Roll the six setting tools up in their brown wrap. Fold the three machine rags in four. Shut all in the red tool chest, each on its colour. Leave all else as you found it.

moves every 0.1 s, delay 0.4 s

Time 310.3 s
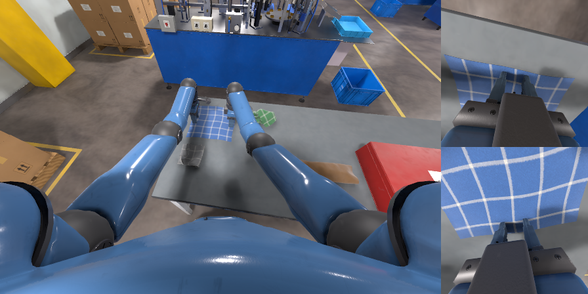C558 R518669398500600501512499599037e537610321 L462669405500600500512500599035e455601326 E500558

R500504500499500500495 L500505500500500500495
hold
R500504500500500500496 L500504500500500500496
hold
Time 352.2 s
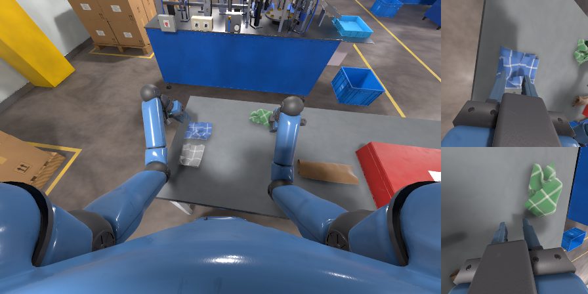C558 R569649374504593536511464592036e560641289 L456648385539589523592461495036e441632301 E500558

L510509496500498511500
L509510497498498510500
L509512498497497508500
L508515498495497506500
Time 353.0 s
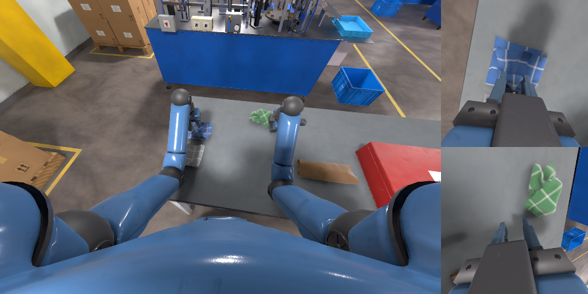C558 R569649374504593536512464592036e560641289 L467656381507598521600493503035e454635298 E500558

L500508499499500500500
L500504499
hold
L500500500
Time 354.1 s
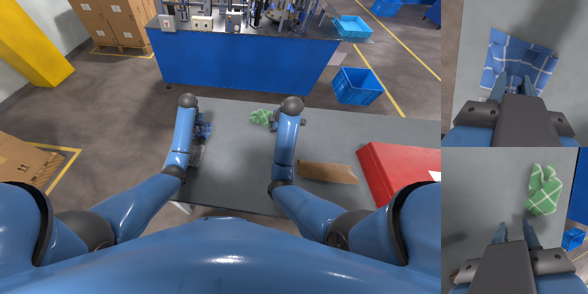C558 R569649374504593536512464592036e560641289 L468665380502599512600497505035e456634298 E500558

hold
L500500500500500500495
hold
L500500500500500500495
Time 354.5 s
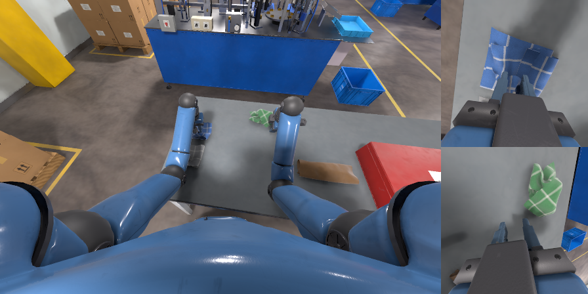C558 R569649374504593536512464592036e560641289 L468665380502599512600497506025e456634298 E500558

hold
L500499500500500500495
hold
L500499500500500500497
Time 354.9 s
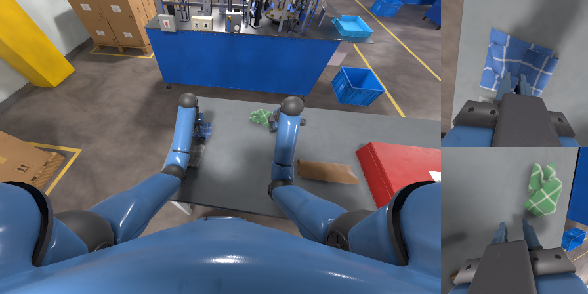C558 R569649374504593536512464592036e560641289 L468665380502599512600498505015e456634299 E500558

hold
L500500500
hold
L500499500500499500497
L499498500501497499497
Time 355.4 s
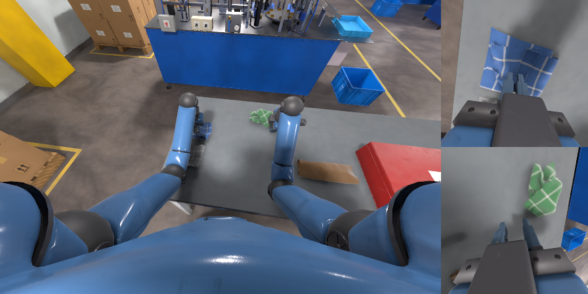C558 R569649374504593536512464592036e560641289 L468665380502599511600498505010e456634299 E500558

L498496499501494499497
L498495498501490498497
L498494499502488498497
L497494499502488498500
L497494498502488498500
L497495498502488498497
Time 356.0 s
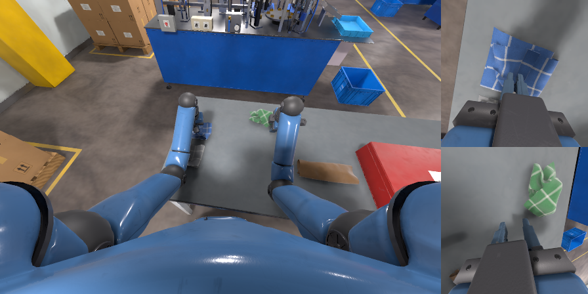C558 R569649374504593536512464592036e560641289 L467664380502599512599497510009e456634299 E500558

L496496499502488498500
L496497499502487497500
L497498498502487497500
L497498498502488497500
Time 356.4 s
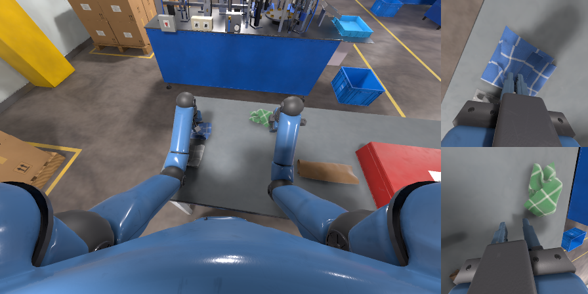C558 R569649374504593536512464592036e560641289 L466661380502599516596493529009e455635297 E500558

L497498499502489497500
L496498499503488496500
L496498498503488496500
L496499497503489496500
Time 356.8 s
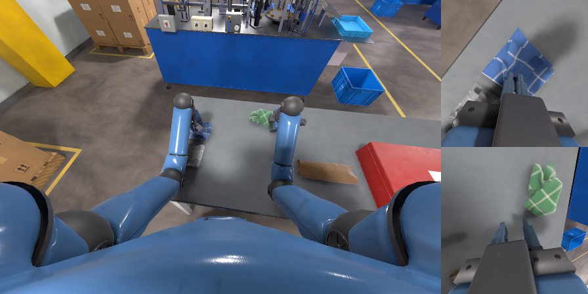C558 R569649374504593536512464592036e560641289 L465660379503598520588488547008e454636295 E500558

L496499498503488497500
L496499498503488497500
L496499497503489496500
L496499497503488496500
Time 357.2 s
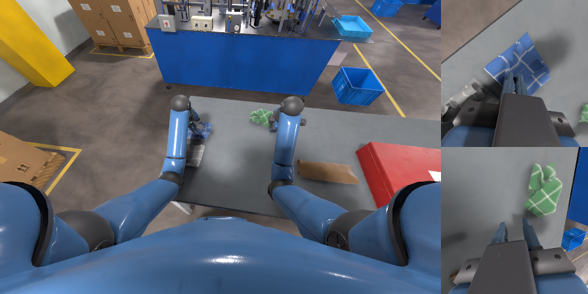C558 R569649374504593536512464592036e560641289 L463659378504597524577481561008e453638293 E500558

L496499498502488496500
L496499498503489496500
L496499498504489496500
L495500498504489496500
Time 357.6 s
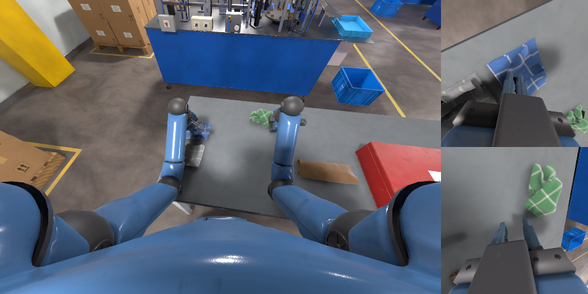C558 R569649374504593536512464592036e560641289 L461659377505595529563474573008e452640289 E500558

L495501497504490495500
L496501497505490494500
L496502497506490494500
L495503498506490494500
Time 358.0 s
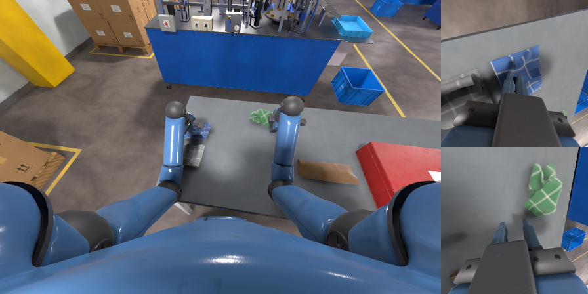C558 R569649374504593536512464592036e560641289 L459659376505594535547467582008e451642286 E500558

L495504497505490495500
L495504497505491495500
L496504498505492495497
L497503498504494497500
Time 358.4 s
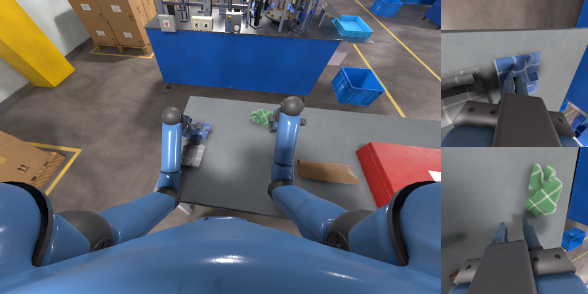C558 R569649374504593536512464592036e560641289 L457659375507590543531457585008e450645280 E500558

L498502499502495498500
L499501499
hold
hold
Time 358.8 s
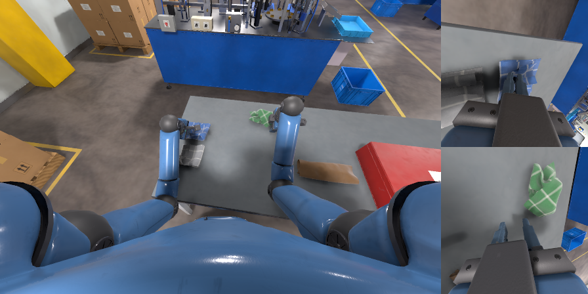C558 R569649374504593536512464592036e560641289 L455661374507586551515449585008e449647273 E500558

hold
hold
L499500499502500500500
L498501498
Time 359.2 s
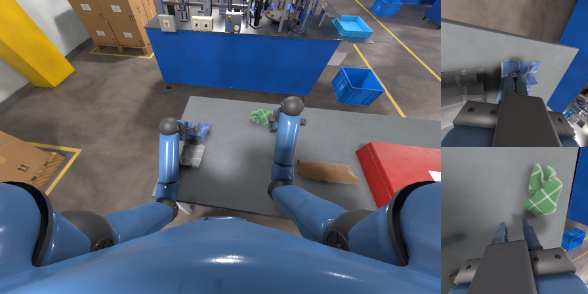C558 R569649374504593536512464592036e560641289 L455662374506585552510447584007e449648272 E500558

L497502497503500499500
L497502496504500499500
L497501496504500500500
L498501496504500500500
L498502497504500499500
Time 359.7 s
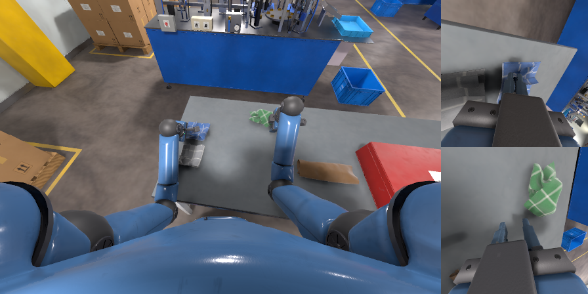C558 R569649374504593536512464592036e560641289 L454662373507584554510445583007e449648270 E500558

L498502497504501499500
L498501497504501500500
L498501496503500500500
L498501497
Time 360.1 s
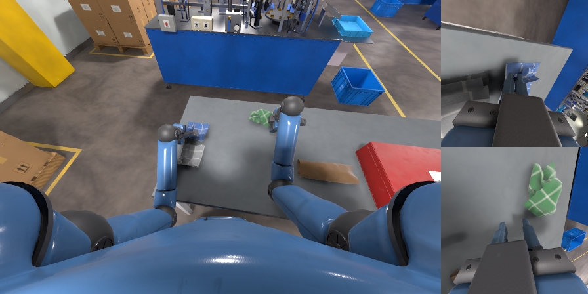C558 R569649374504593536512464592036e560641289 L453663372507580560509440579007e448650265 E500558

L498501498502500500500
hold
hold
hold
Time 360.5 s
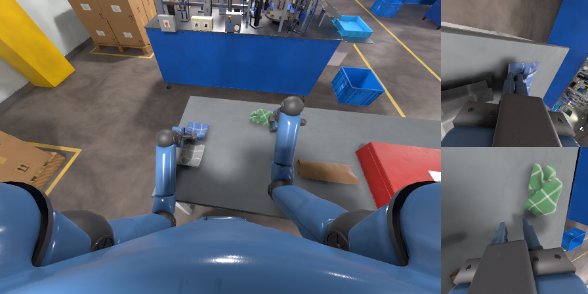C558 R569649374504593536512464592036e560641289 L452664370508577563509436576007e448651260 E500558

L500499500500500500513
hold
hold
hold
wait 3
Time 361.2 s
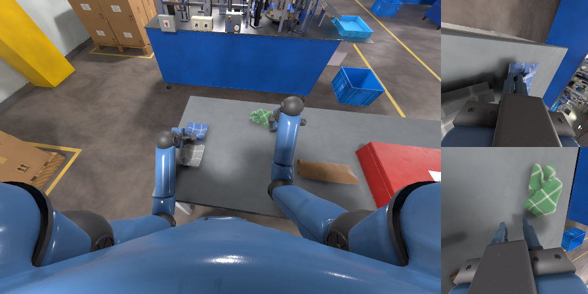C558 R569649374504593536512464592036e560641289 L452664370508576565509435575007e448651259 E500558

hold
L499495496
L497490492500500500503
L494486492
L492483493499500500505
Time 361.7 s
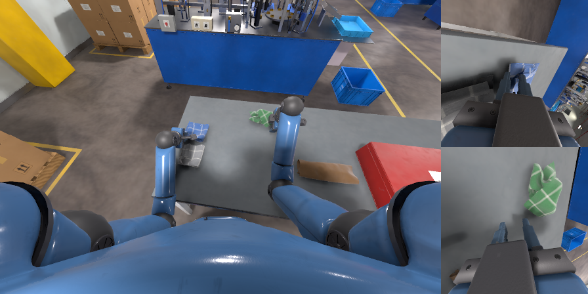C558 R569649374504593536512464592036e560641289 L452664370508576565509435575020e448651259 E500558

L492483497498500500500
L491486501496500500508
L490489505495500500500
L489489509494500501500
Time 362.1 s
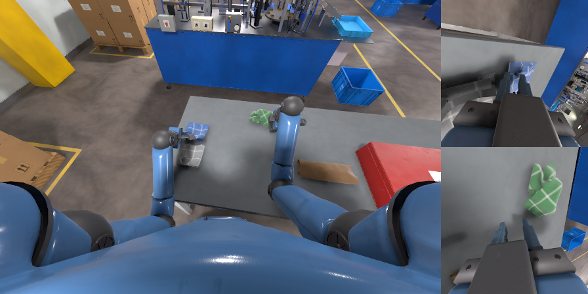C558 R569649374504593536512464592036e560641289 L450659367508576564509435575020e448651258 E500558

L490490512494500501500
L492492513494500501500
L493494511495500500500
L494496509497500500505
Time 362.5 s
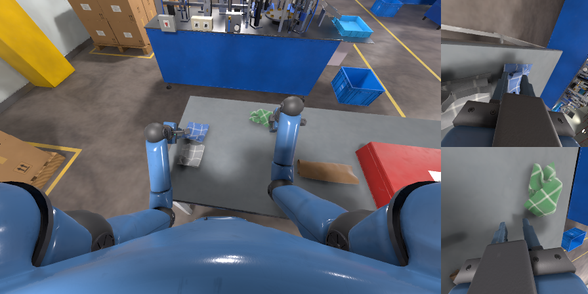C558 R569649374504593536512464592036e560641289 L445653368508580560509440579028e447650264 E500558

L497498505
hold
L500499500
L500499500500500500497
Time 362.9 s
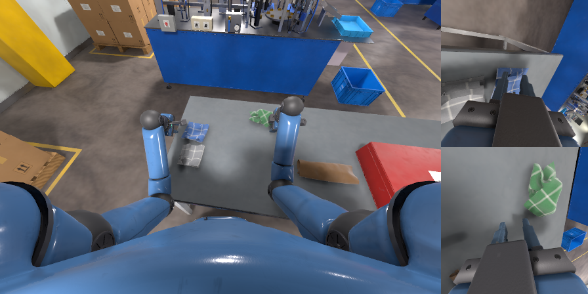C558 R569649374504593536512464592036e560641289 L442650373508584553510446584028e445646276 E500558

hold
hold
R501500505498500500500
R501501511496501500503
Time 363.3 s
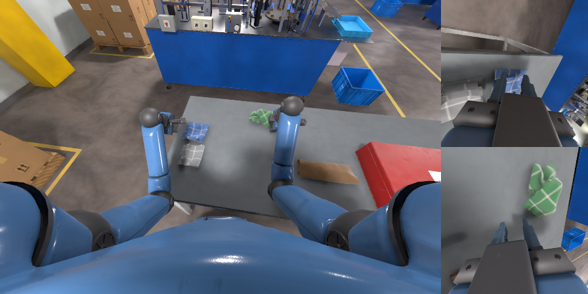C558 R569649374504593536512464592036e560641289 L441650374507585553510447584033e444646278 E500558

R501504516495501501500
R501506519494500501497
R501507518493500501500
R501508515492500501492
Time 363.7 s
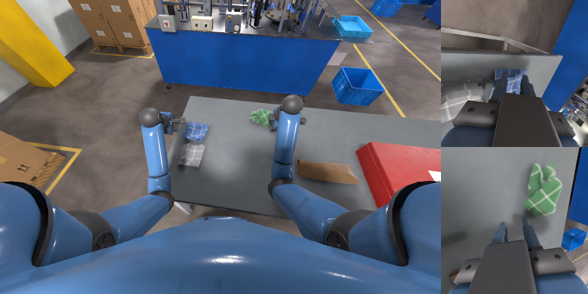C558 R569649376504594534512466593036e560640290 L441650374507585552510447584030e444646278 E500558

R501509514491500501500
R501509513490500501500
R501510512491500501500
R500513511491500501500
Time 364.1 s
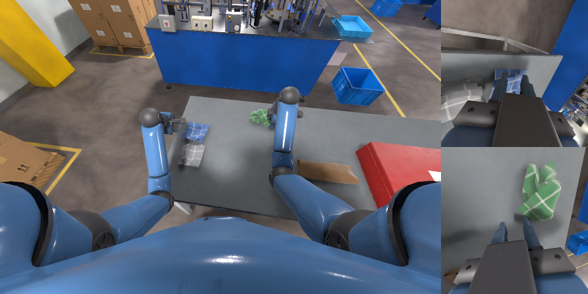C558 R570652384503597524513476596031e561635299 L441650374507585552510447584030e444645278 E500558

R500516509492500501500
R500517507494500501500
R501517504496500500500
R501515501498500500500
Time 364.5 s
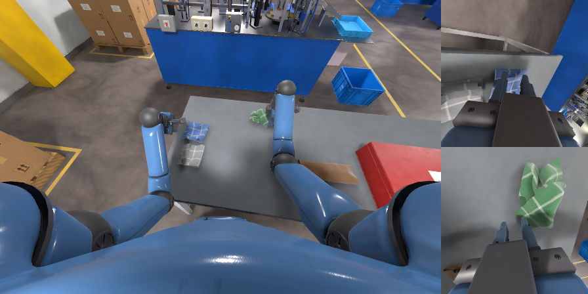C558 R570657389501600509513491599031e562627308 L441650374507585552510447584030e444646278 E500558

R500512500
R500509499
hold
hold
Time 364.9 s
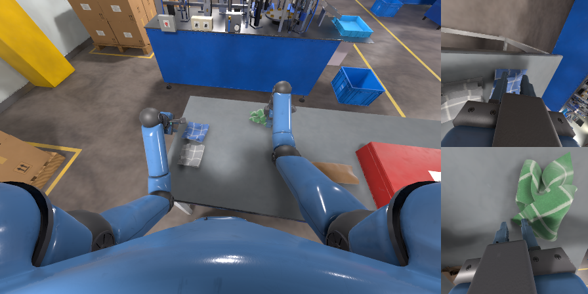C558 R570665392501600500513500599031e562621314 L441650374507585552510447584030e444646278 E500558

hold
R500500500
hold
R500501500
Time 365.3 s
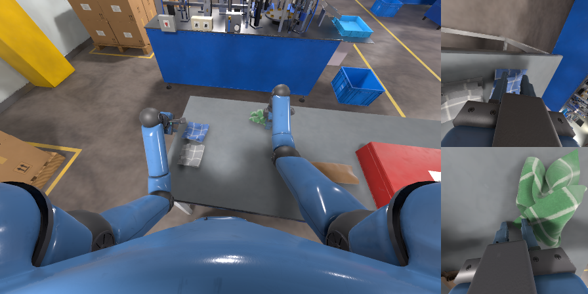C558 R570668392500600500513500599031e562621313 L441650374507585552510447584030e444646278 E500558

R500502500
R500503500
R500503500
R500503500
hold
R500503499
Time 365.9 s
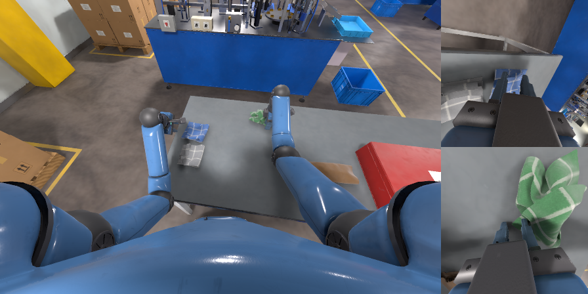C558 R570669392500600500513500599031e562621313 L441650374507585552510447584030e444645278 E500558

hold
R500504500
R500504500499500500496
hold
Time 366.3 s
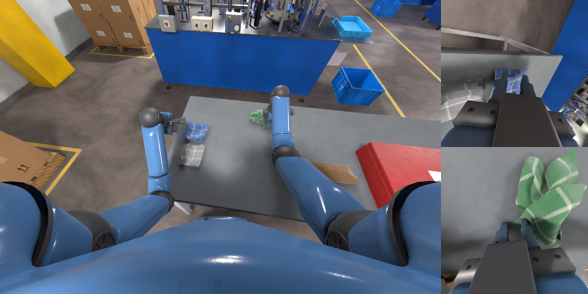C558 R570669392501600501513499599030e562621314 L441650374507585553510447584030e445646279 E500558

R500503501499500500492
hold
R501503501499500500496
R501503501
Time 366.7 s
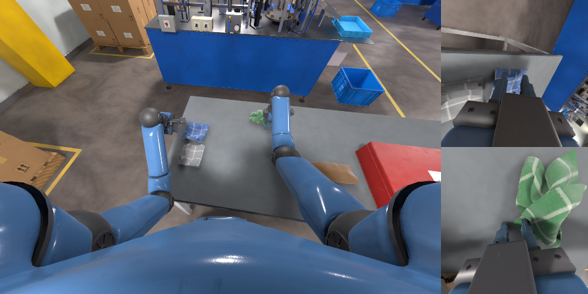C558 R570669393501600501513499599030e562621314 L441650374507585553510447584030e445646279 E500558

R500503501499500500497
R500504502
R501504502499500500496
R501503501
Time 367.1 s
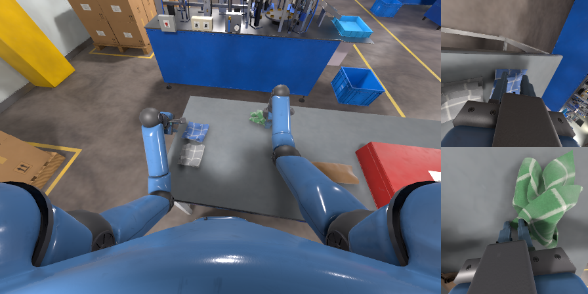C558 R571669393501600500513499599018e562621314 L441650374507585553510447584030e445646278 E500558

R501503501500500500497
hold
R500503501499500500497
R500504502
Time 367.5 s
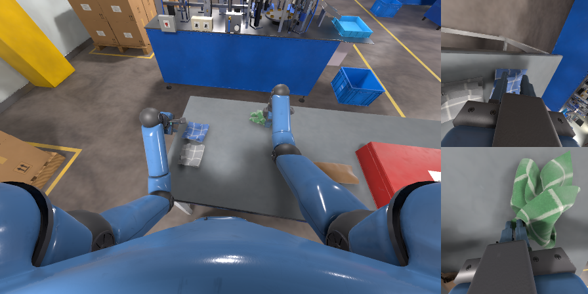C558 R571669394501600500513500599011e563620315 L441650374507585553510447584030e445646279 E500558

R500503502
R501503502
R501504502
hold
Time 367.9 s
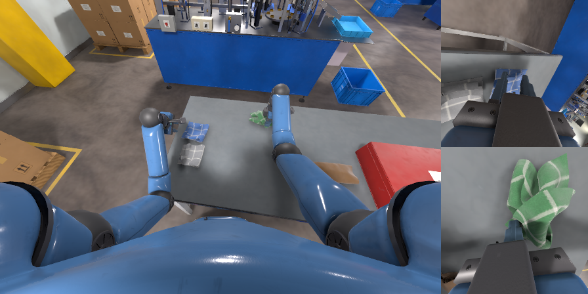C558 R571669395501600500513500599000e563619316 L441650374507585553510447584030e445646279 E500558

hold
R500503500
hold
hold
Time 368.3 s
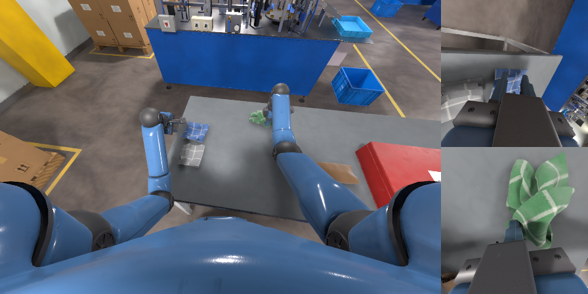C558 R571669396501600500513500599000e563618317 L441650374507585553510447584030e445646279 E500558

R500499500500500500507
R500498500501500500510
R500496501
R500493501501499500513
R500491501502499500500
R500491500502500500507
R501492500
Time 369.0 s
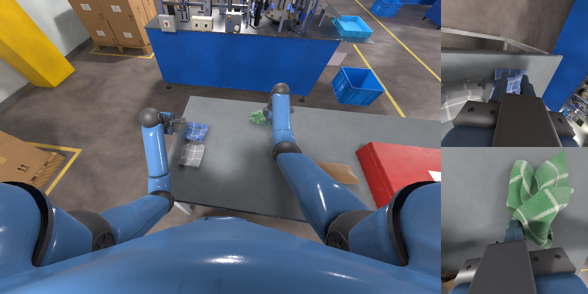C558 R571669395501600501513499599002e563618316 L441650374507585552510447584030e444645278 E500558

R501493501501500500510
R502493503502500499500
R502495504503500499504
R501496503
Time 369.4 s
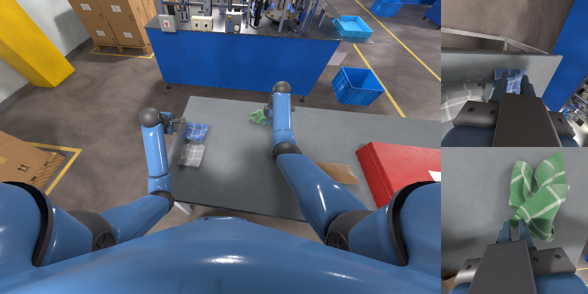C558 R571665396501600503512497599022e563619316 L441650374507585552510447584030e444645278 E500558

R501497502501500500500
hold
hold
R500500500
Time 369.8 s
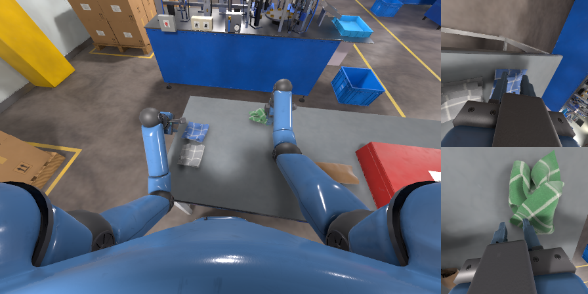C558 R571663397501600506512494599036e563619315 L441650374507585552510447584030e444645278 E500558

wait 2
R501500503501500500500
R502500507
R502501508501500500500
R502501509
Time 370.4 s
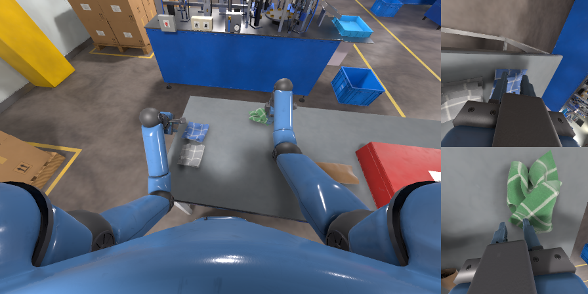C558 R572662398501600507512493599036e563619316 L441650374507585552510447584030e444645278 E500558

R502503506501500500500
R501504502
R500506500
R500507500
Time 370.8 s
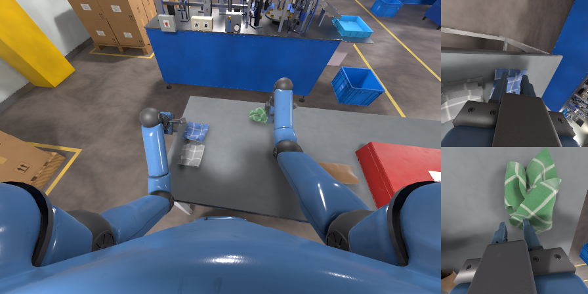C558 R572662400501600508512492599036e563617317 L441650374507585552510447584030e444645278 E500558

R500507500
R500506500
hold
hold
